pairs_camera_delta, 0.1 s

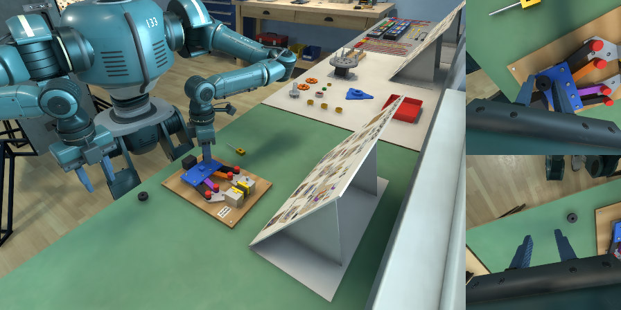R -310 60 615, 3 79 61, 68 -46 57, 41. L -79 1 793, 2 79 61, 22 59 -78, 32. Base. Camera 1352, -2 -79 -61

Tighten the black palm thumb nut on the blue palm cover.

L: position x=+0 y=+0 z=+0 rotation rx=-0.3 ry=-9.1 rz=-6.8 grip=-18 | base forward=+0 left=+0 turn_left=+0.0
